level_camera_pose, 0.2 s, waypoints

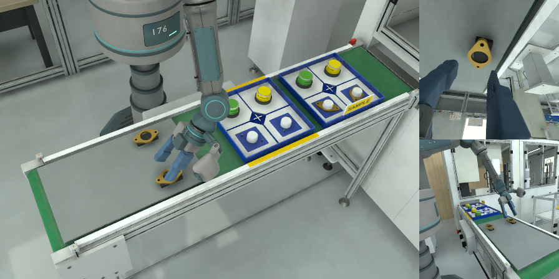R -70 963 638, -47 81 -36, 48 -11 -87, 60. Camera 1030, 3 78 62, 100 -4 0
R483741409453581464548489413060

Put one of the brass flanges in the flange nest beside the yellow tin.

R483741409453580464549489413060
